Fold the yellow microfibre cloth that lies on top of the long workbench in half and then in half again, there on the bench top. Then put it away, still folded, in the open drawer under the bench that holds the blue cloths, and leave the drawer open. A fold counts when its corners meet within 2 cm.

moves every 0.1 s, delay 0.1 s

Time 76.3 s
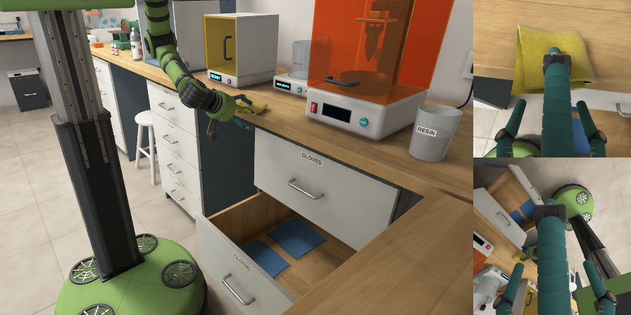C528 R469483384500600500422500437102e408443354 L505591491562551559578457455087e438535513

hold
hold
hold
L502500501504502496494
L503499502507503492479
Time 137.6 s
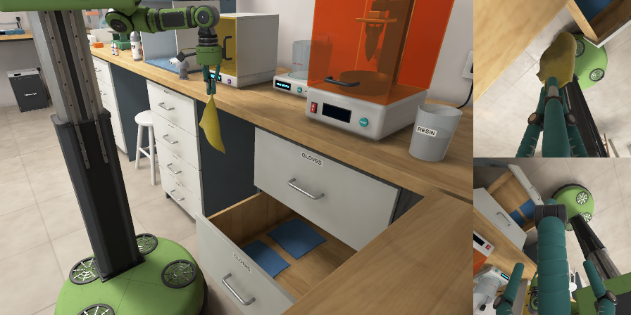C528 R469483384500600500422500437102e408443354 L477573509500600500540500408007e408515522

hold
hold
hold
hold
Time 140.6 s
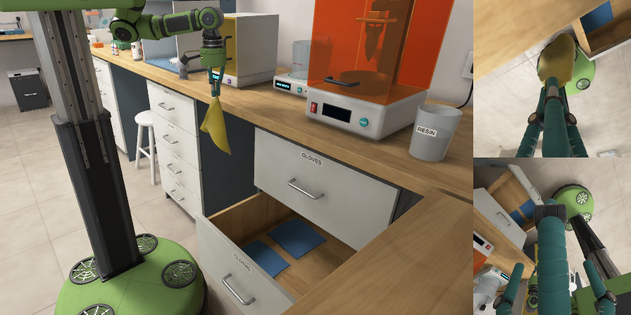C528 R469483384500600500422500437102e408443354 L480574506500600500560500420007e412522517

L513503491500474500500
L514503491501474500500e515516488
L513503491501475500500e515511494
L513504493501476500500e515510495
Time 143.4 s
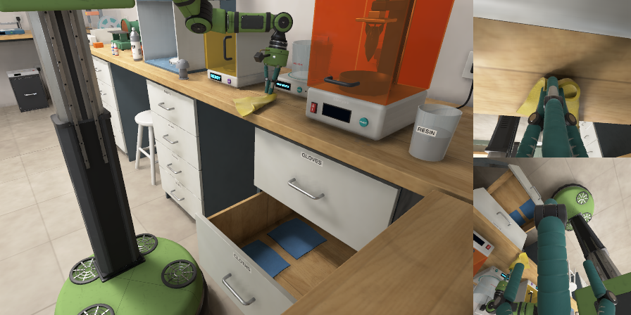C528 R469483384500600500422500437102e408443354 L528579528484598487595512471007e468517531

hold
L500501508501500499500
L500502517
L500502526502499498500
L501503530502499497500
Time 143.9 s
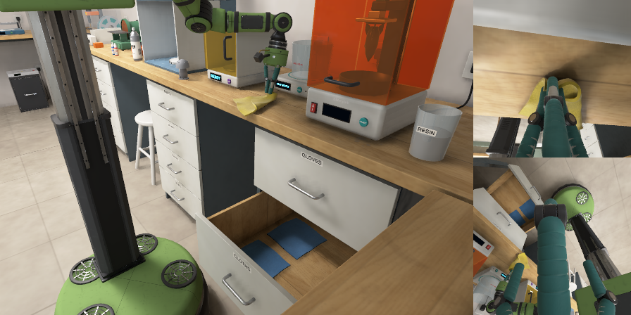C528 R469483384500600500422500437102e408443354 L528579531485598488595511471007e468516532

L501503530503499496500
L501504528503500497505
L502504520
L501503512501500499520
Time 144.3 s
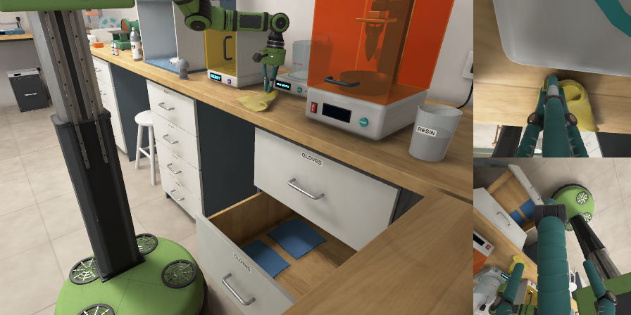C528 R469483384500600500422500437102e408443354 L529580540488599491596509472012e467515533

L501502505
L501499502500500499514
L500493501
L500485500500500500505
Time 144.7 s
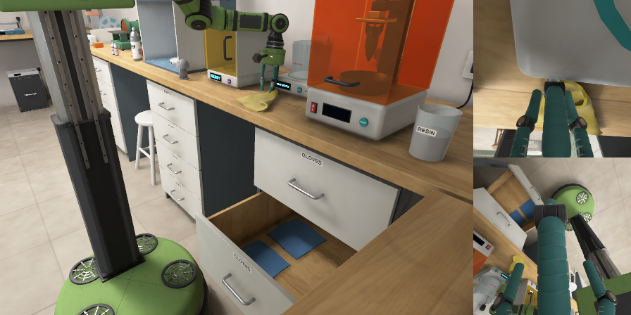C528 R469483384500600500422500437102e408443354 L529581542489599491596508472037e467514534

L498478498501500500500
L495473494501501499504
L487471485503503497500
L477469476504505494505
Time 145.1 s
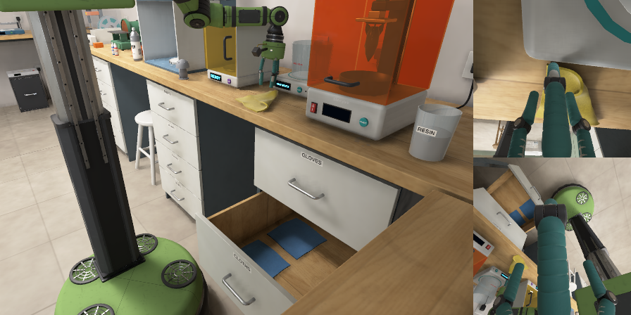C528 R469483384500600500422500437102e408443354 L528574541490599492595508471046e466513535

L467469465506506492500
L460469457506508491509e447504504
L455475450506510492500e449503501
L453481447505512494508
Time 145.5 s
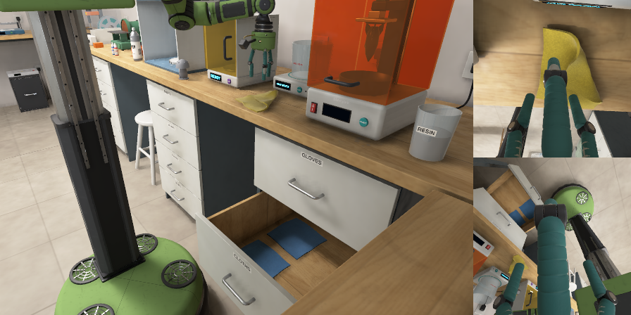C528 R469483384500600500422500437102e408443354 L519564531498600499594502465060e453515537

L453489446503513495500
L456494449502512496503
L463497458501510498500
L473498469501508499500
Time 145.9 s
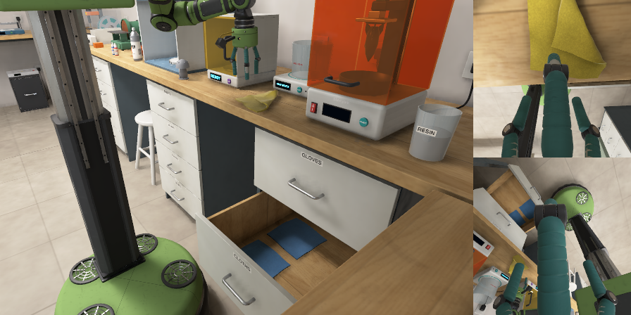C528 R469483384500600500422500437102e408443354 L507561516504600504589498454071e439515535

L484499481
L492500490500503500500
hold
hold
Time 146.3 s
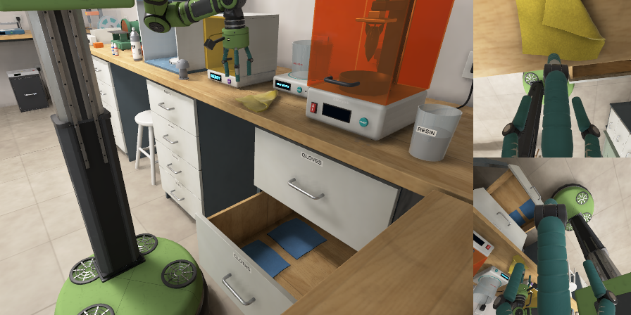C528 R469483384500600500422500437102e408443354 L500560508505600504586498448071e434516534

hold
hold
L503503503498501500495
L507507507495503499484
L513513512491506498500
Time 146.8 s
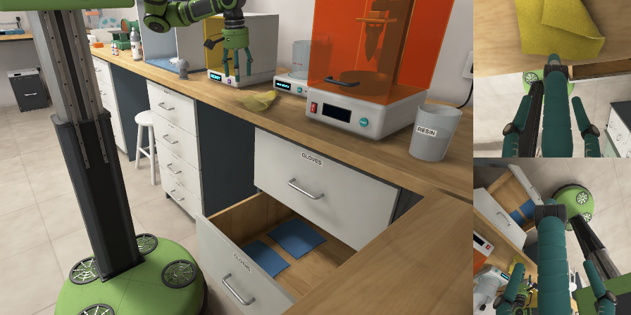C528 R469483384500600500422500437102e408443354 L500560508505600503585497447064e434516534

L518517517487509497487
L522521521483511497500
L525522523482512496488e504509494
L524522522482512496500e509512493
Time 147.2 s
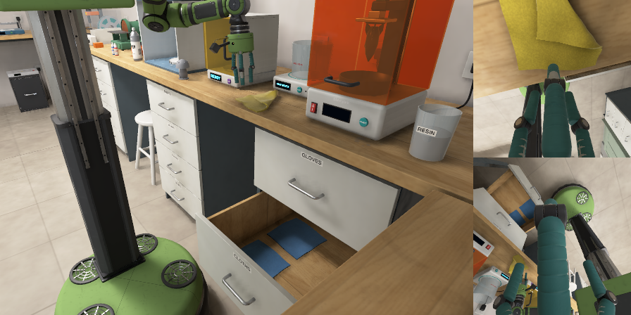C528 R469483384500600500422500437102e408443354 L505566513507599489580488441040e433516534

L521521519484511496500
L516520514488509497500
L510519509
L506519505496503499500
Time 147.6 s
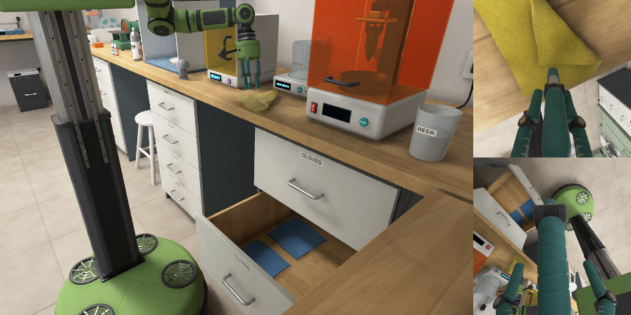C528 R469483384500600500422500437102e408443354 L512572519508595471572474435033e436519533

L502520502
L501520501
L500519500500500500508
L501513499501501501500
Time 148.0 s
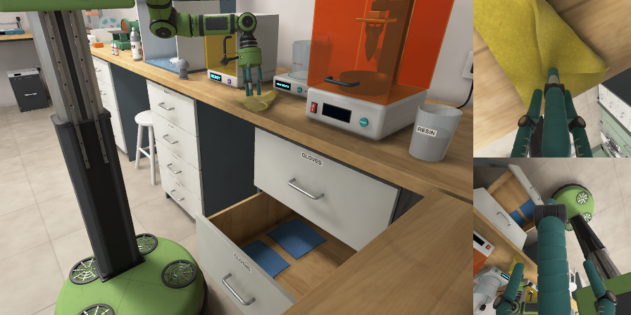C528 R469483384500600500422500437102e408443354 L513579520508595469570472435033e438520532

L503507497501502503522
L505503495501503504500
L506503493500503504519
L508502491499503504500
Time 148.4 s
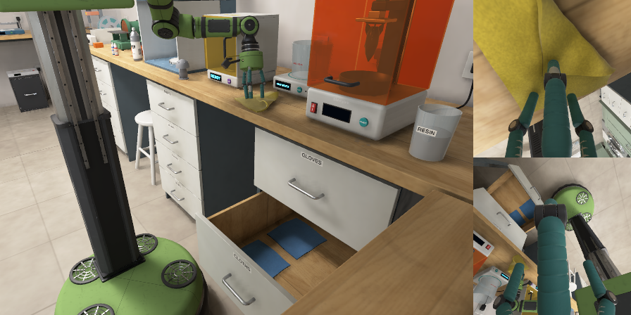C528 R469483384500600500422500437102e408443354 L513580519505595469570475433057e440521531

L508503490499502503521
L509502489500502502500
L508503489500501500520
L509503488501501498500
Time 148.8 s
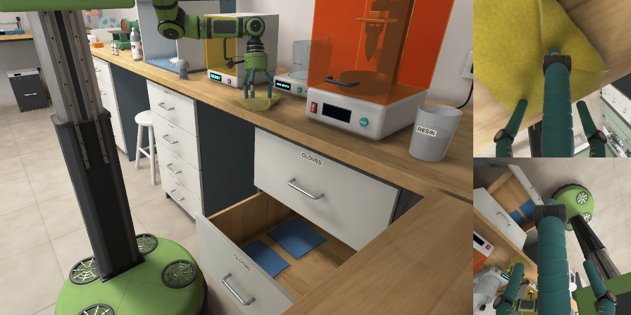C528 R469483384500600500422500437102e408443354 L515581517501595469569477432087e445521531

L508503488501501498500
L507499491501501502500
L506496494501501507500
L510494495504500510500
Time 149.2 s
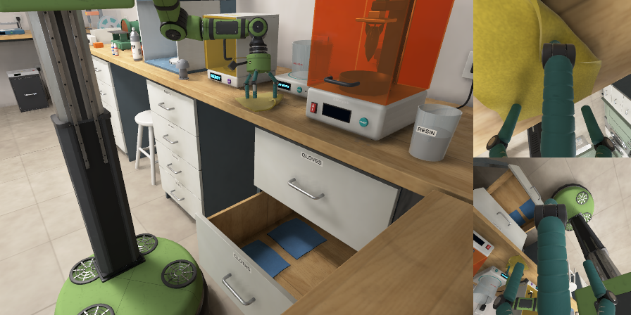C528 R469483384500600500422500437102e408443354 L518581513501596470568478430102e447522531

L516493494507500509500
L522494493509500507500
L526495491509500504500
L529496490508500503500
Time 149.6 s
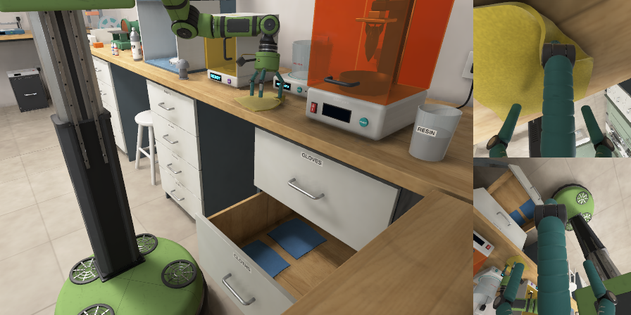C528 R469483384500600500422500437102e408443354 L523580511492597477570489429102e457521531

L530497490506500502500
L528498491
L524497492504500500500
L516489494
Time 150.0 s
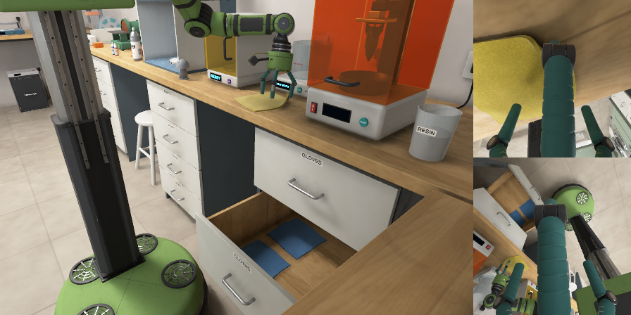C528 R469483384500600500422500437102e408443354 L532579508489598483570495429102e468520529

L507479497502501499500
L493468499502503498500
L479462501503506497492e482488518
L460466502505512495500e464488523
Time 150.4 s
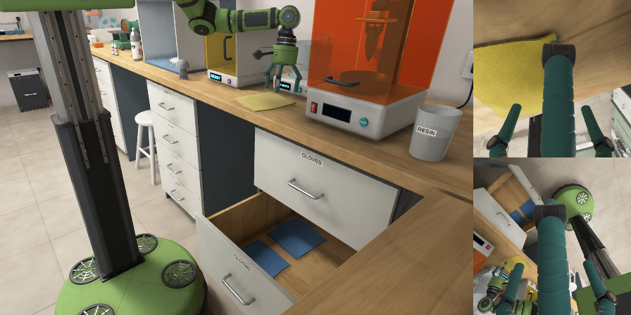C528 R469483384500600500422500437102e408443354 L535574507490598485569496428102e472518529

L445474503507516494487e449488525
L436481503508518493500
L437485503508518493500
L448489502506515494500
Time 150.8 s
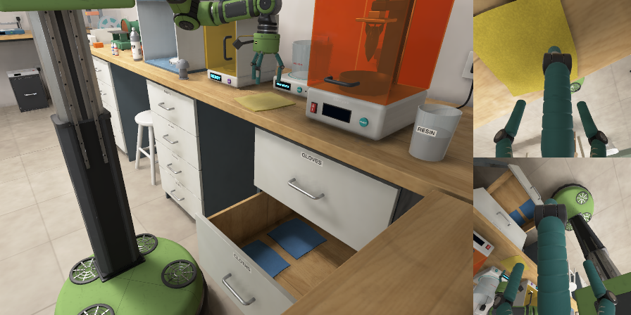C528 R469483384500600500422500437102e408443354 L518564508495600494556498417089e458515536

L461492501505512496500
L477496501
L488498500501504499497
hold
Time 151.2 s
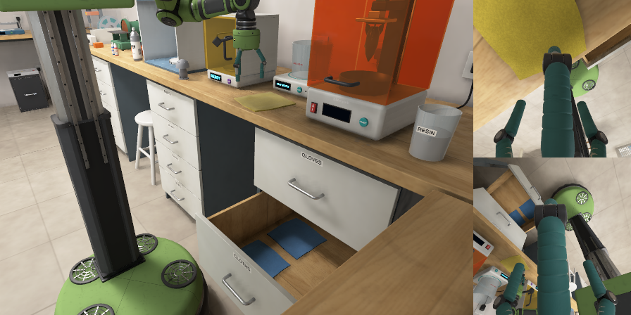C528 R469483384500600500422500437102e408443354 L506561508500600500546500411089e444512539

L499500500
hold
hold
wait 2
L504504502500503500500
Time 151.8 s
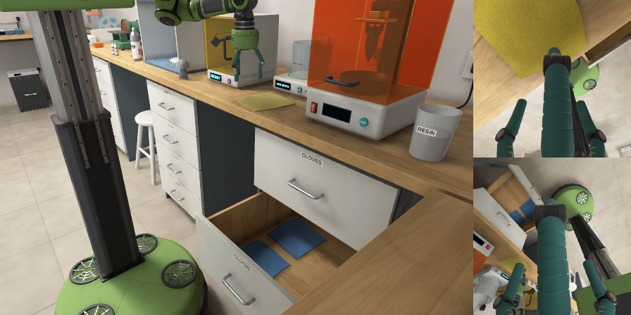C528 R469483384500600500422500437102e408443354 L505561508500600500545500411086e443511539

L508507504500506500500
L514513507500512500500
L519518510500517500500
L524523513500522500500e517504497
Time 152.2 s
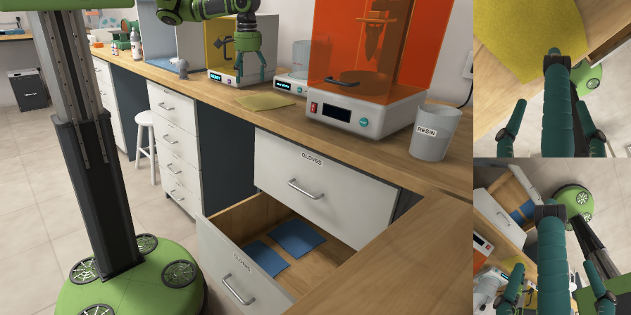C528 R469483384500600500422500437102e408443354 L507563509500600500540500408086e444511539

L527526514500524500500e518507495
L528526514500525500500
L526525513501524500500
L522522511501520500500
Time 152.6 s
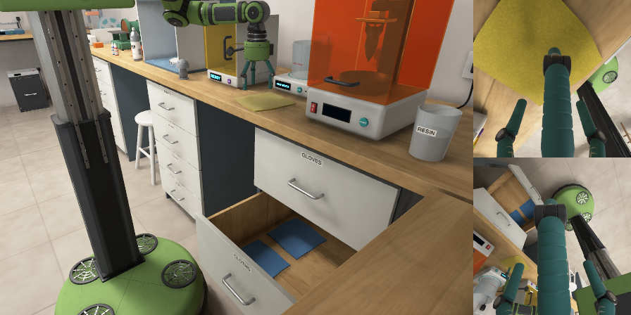C528 R469483384500600500422500437102e408443354 L516572514500600500513500401086e450512538

L516520509500515500500
L511518506500510499500
L507517504500505499500
L504518503
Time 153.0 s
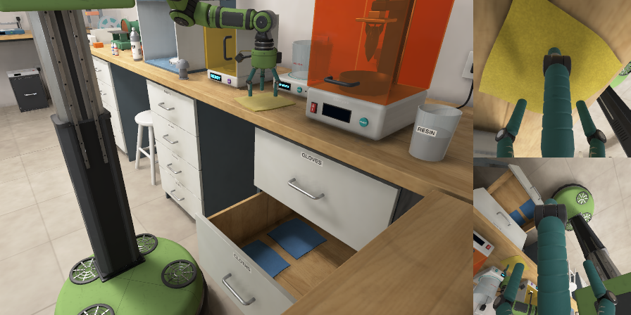C528 R469483384500600500422500437102e408443354 L521577516499600500498500400086e456512538

L502518502
L502515501
L501511500500499500500
L500506496500496500500
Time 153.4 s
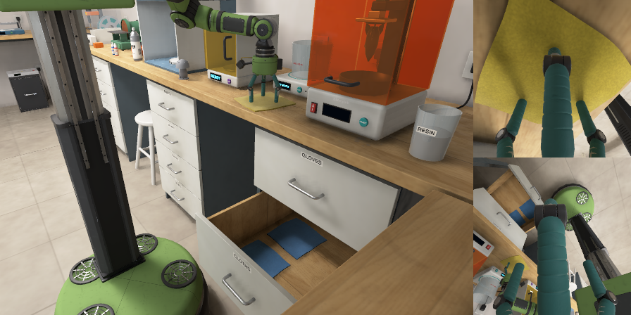C528 R469483384500600500422500437102e408443354 L522583517500600500496500400086e456513537

L498502491500493500500
L496501484500489500500
L495501479500487500500
L496501480500487500500
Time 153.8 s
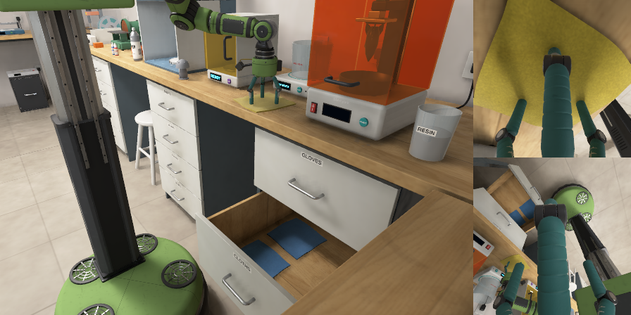C528 R469483384500600500422500437102e408443354 L522584514500600500503500400086e456515536

L496500483500489500500
L497497489500492500500
L498492494500496500492
L504483501499498501500
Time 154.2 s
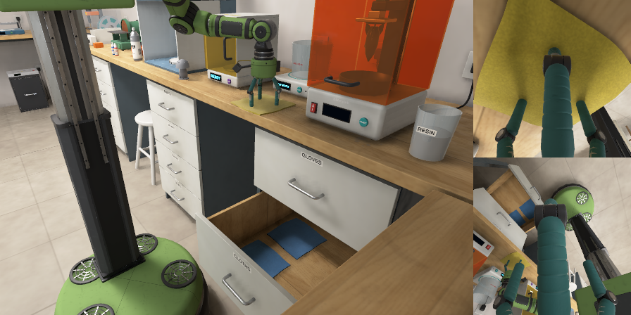C528 R469483384500600500422500437102e408443354 L521584509500600500515500401085e456518534

L511475507499500502490
L522472516498500503476
L530474523497500504471
L532479524497500504500
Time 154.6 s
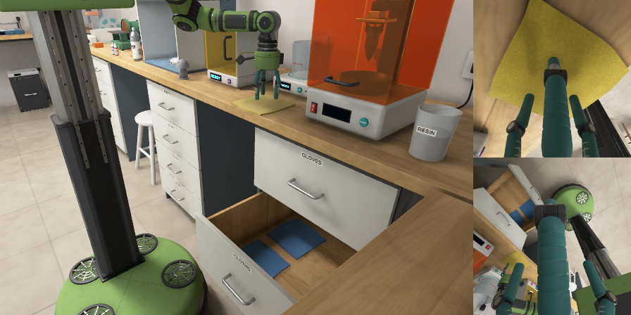C528 R469483384500600500422500437102e408443354 L524576512498600499515499401051e458516535

L527484521497500504500
L517490513498500502500
hold
L503498502
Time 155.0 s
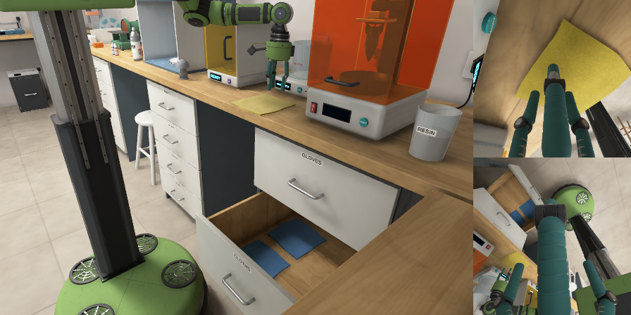C528 R469483384500600500422500437102e408443354 L532572518494600496515497401043e467512536

hold
hold
hold
L505506504500501501500
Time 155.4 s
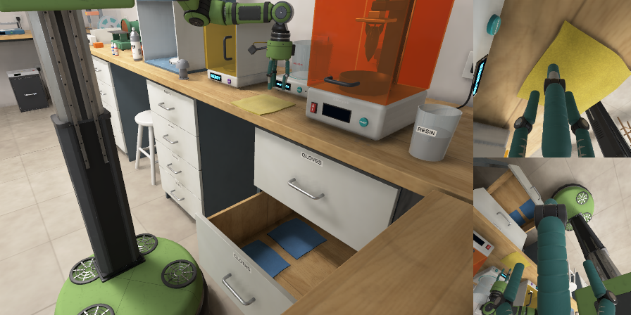C528 R469483384500600500422500437102e408443354 L533571519495600496515497401043e467512536

L509511508499501501500
L515517513499502502500
L517521515498503502500
L516521513
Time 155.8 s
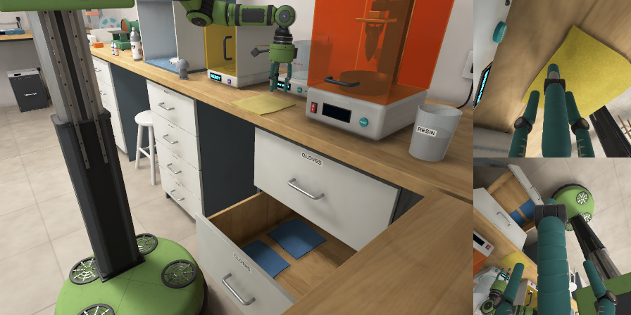C528 R469483384500600500422500437102e408443354 L535575521493600495514496401043e470512535

L510520509
L506517505
L502515502
L501510501500500500500
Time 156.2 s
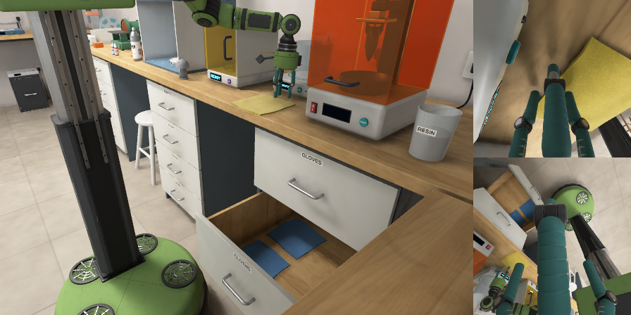C528 R469483384500600500422500437102e408443354 L539581524492599494512495401043e474512532

L500506500
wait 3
L500502500
L500503500
L500503500500501500500
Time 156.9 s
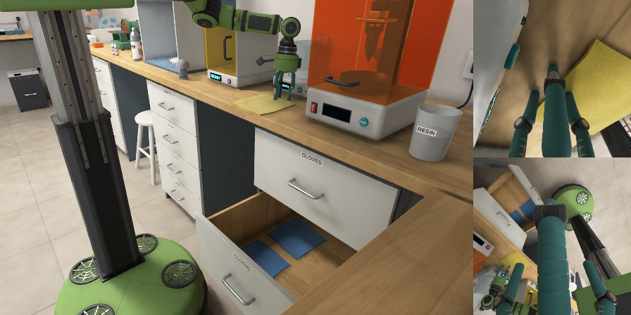C528 R469483384500600500422500437102e408443354 L539583524492599494512495401043e475513532

hold
L499504499500501500492
L498503498499501501500
L496503497499501502484
L494503496
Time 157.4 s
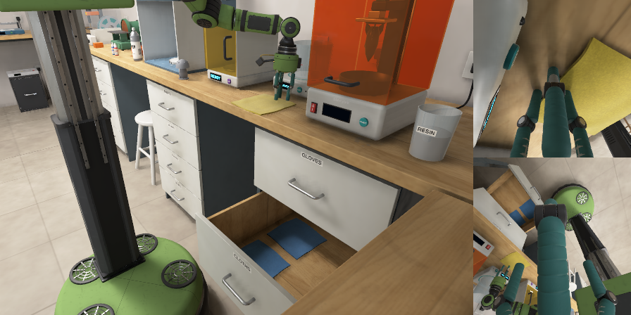C528 R469483384500600500422500437102e408443354 L539583524492600494511495401032e475513532

L493503495498500502490
L493502495498500502500
L493502495498500502491
L494502496499500503500
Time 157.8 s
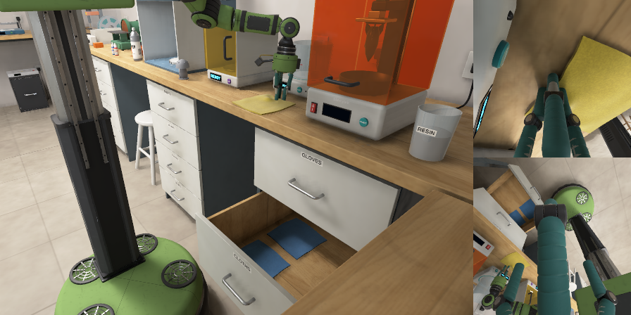C528 R469483384500600500422500437102e408443354 L537583523490599492511493401014e474513532

L494503497499500502495
L495503498499500502495
L496503499499500502500
hold
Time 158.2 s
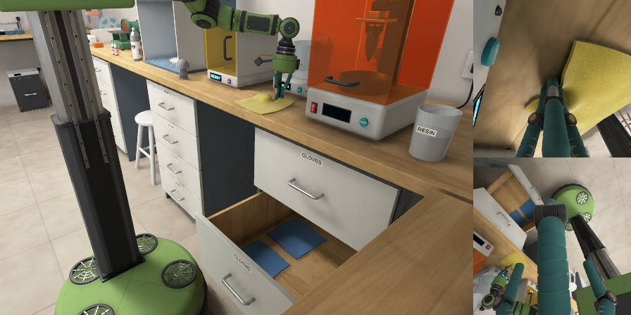C528 R469483384500600500422500437102e408443354 L536583522489599491511493401007e474513532

hold
hold
hold
hold
L497501499502499498500
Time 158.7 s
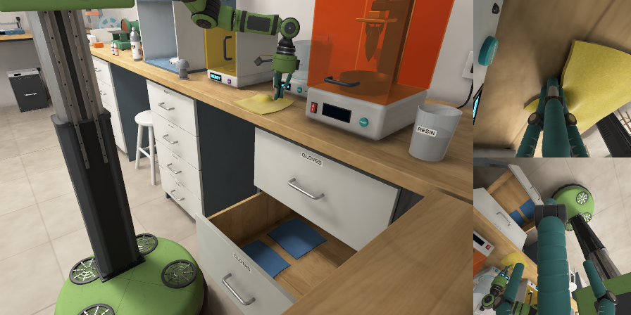C528 R469483384500600500422500437102e408443354 L536583522488599491511492401007e474513532

L496498498504499495500
L494493496507500491500
L492488495509500487500
L489482492511500484500
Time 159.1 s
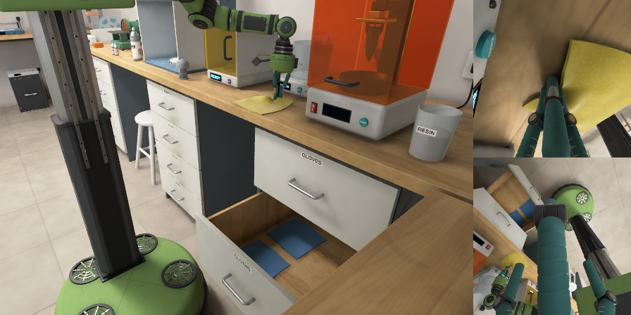C528 R469483384500600500422500437102e408443354 L535582521493600495511496401007e471514533

L487478490513500482500
L484476487514500481500
L481477485514500480500
L478479482513500480500
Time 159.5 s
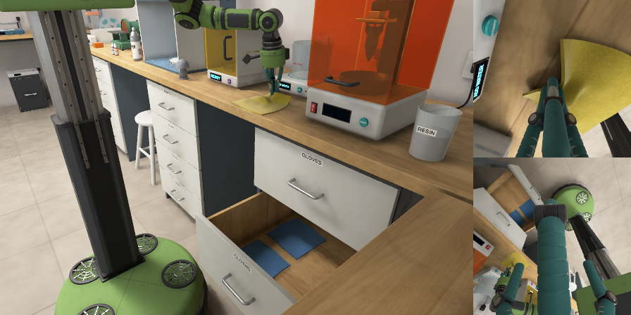C528 R469483384500600500422500437102e408443354 L531575518512599510511508401006e460514536

L476482480513500480500
L473487478513500481500
L472492477514500481500
L472498478513500482500
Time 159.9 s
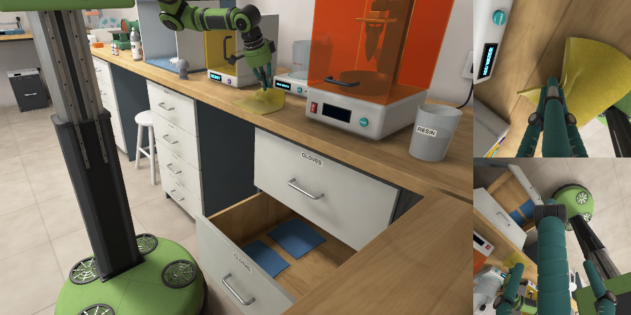C528 R469483384500600500422500437102e408443354 L523570512532592524514520403006e447515537

L475502479512500483500
L480505483509500486500
L485505486507500489500
L491504492504500493500
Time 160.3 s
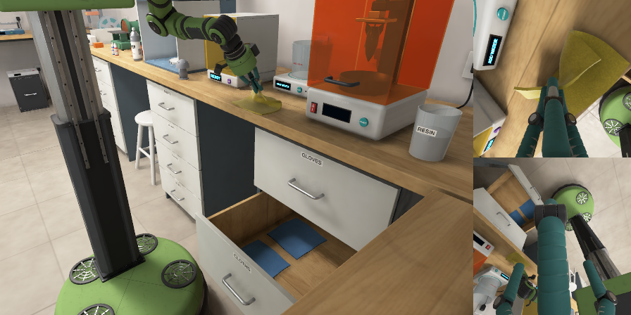C528 R469483384500600500422500437102e408443354 L516570506546582534518529406006e438519533

hold
L499501499
hold
hold
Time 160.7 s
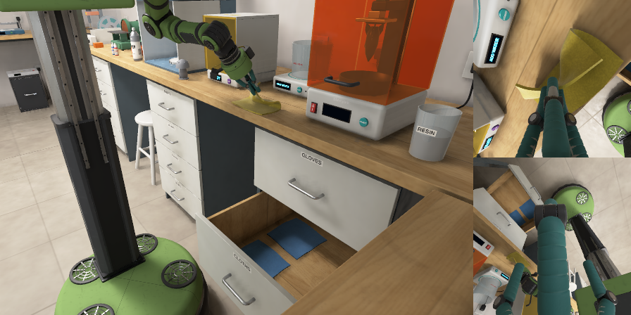C528 R469483384500600500422500437102e408443354 L514571504551578537520532407006e435520531

hold
hold
hold
hold
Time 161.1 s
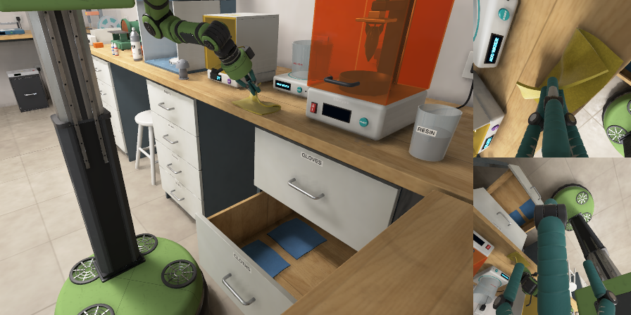C528 R469483384500600500422500437102e408443354 L514571504551578537520532407006e435520531

hold
hold
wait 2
L499501499502500498500
L498502498504500495500e497502498
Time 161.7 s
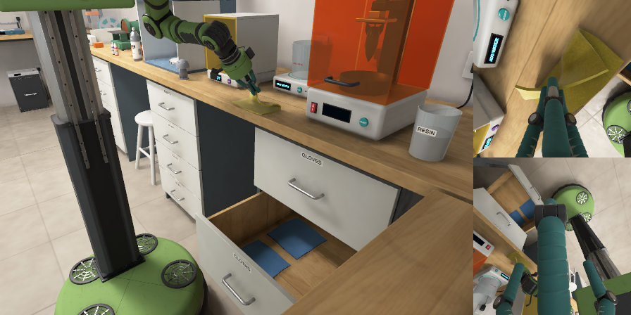C528 R469483384500600500422500437102e408443354 L514571504551578537520532407006e435520531

L496505497506501492500
L494506496508501489500
L493507495509501486500
L492508494510501485500
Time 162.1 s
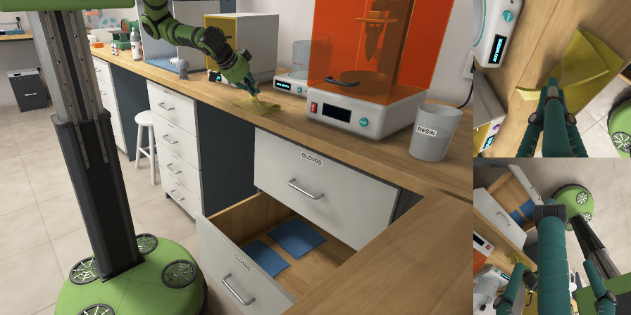C528 R469483384500600500422500437102e408443354 L513572503555573540521535409006e433521530

L492511493510501485500
L492514492509501487500
L492515493507500489500
L493513494505500491500
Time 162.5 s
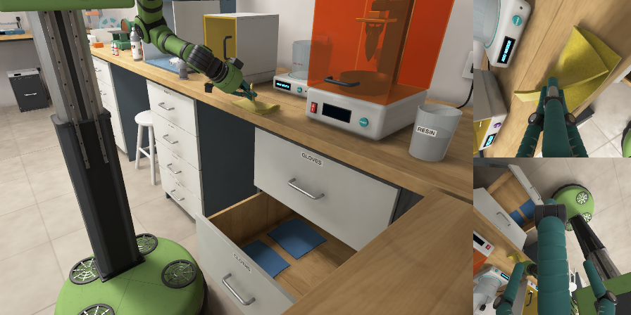C528 R469483384500600500422500437102e408443354 L511575502565559547526541413006e428524525

L496509496
L498505498502500497500
hold
hold
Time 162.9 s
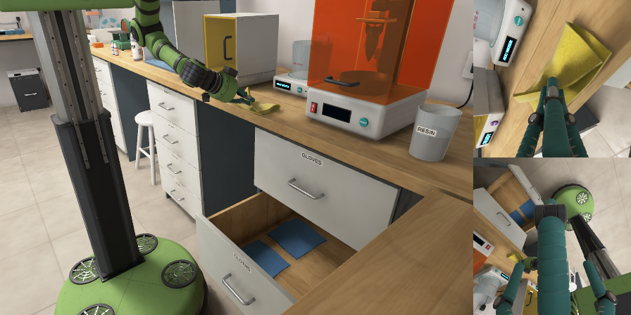C528 R469483384500600500422500437102e408443354 L509579500570550550530543415006e426526521

hold
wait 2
L500499500498500502506
L500499500496500505517
L496497497494500509500e503494509
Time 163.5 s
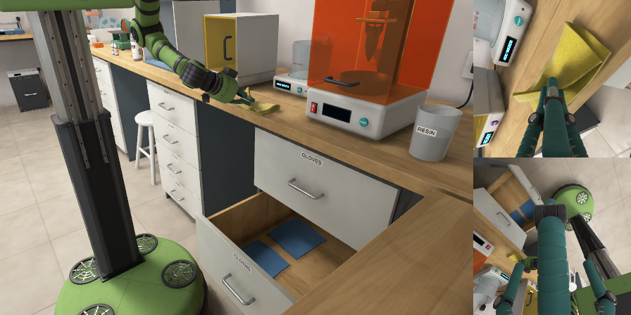C528 R469483384500600500422500437102e408443354 L509579500570550551530543415010e426527521

L490496493491500513505
L484493488489500516500
L481491485487500517504
L483491486485496515500
